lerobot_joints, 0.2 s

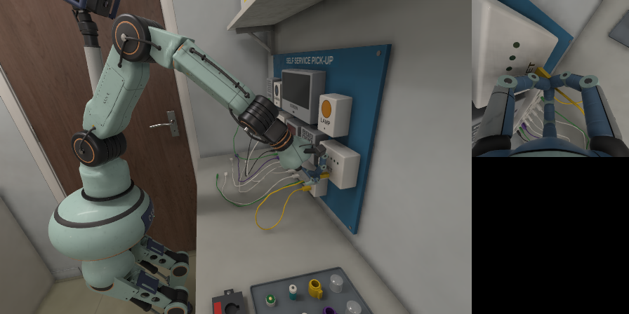R joints 29 28 94 58 24 106, 606 -254 214, 64 -2 -77, -77 2 -64, 0, tips 0 -8 131, 8 2 135, -8 2 135. Torso joints 255. Base. Camera 318 -742 539, 12 90 -42, 98 -17 -9
{"j1.pos": 28.6, "j2.pos": 27.9, "j3.pos": 94.0, "j4.pos": 58.2, "j5.pos": 23.8, "j6.pos": 105.6, "grip.pos": 0, "thumb_x.pos": 0.0, "thumb_y.pos": -8.4, "thumb_z.pos": 130.7, "index_x.pos": 7.6, "index_y.pos": 1.7, "index_z.pos": 134.8, "middle_x.pos": -7.7, "middle_y.pos": 1.8, "middle_z.pos": 134.6, "t1.pos": 255.0, "forward.pos": 0.0, "left.pos": 0.0, "turn_left.pos": 0.0}

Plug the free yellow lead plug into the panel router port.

{"j1.pos": 28.7, "j2.pos": 27.6, "j3.pos": 94.7, "j4.pos": 59.2, "j5.pos": 23.7, "j6.pos": 104.5, "grip.pos": 2, "thumb_x.pos": 0.0, "thumb_y.pos": -3.2, "thumb_z.pos": 126.5, "index_x.pos": -11.4, "index_y.pos": -6.3, "index_z.pos": 120.8, "middle_x.pos": 10.3, "middle_y.pos": -6.2, "middle_z.pos": 120.6, "t1.pos": 255.1, "forward.pos": -0.1, "left.pos": 0.1, "turn_left.pos": 0.0}
